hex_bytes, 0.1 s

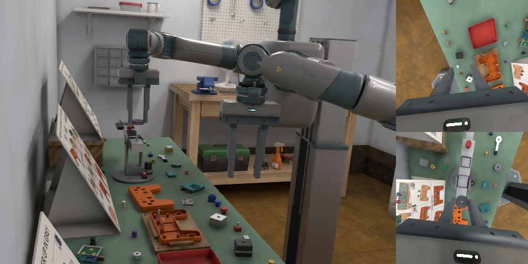R -185 282 1370, 1 100 1, 96 -1 28, 39. L 125 302 926, 0 100 1, -100 0 -9, 51. Base. Camera 503, 1 22 97, 100 -6 0

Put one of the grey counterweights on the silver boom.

7FB7F7843800800800FFE8127FF94A7FD7EE81B9AD800800800
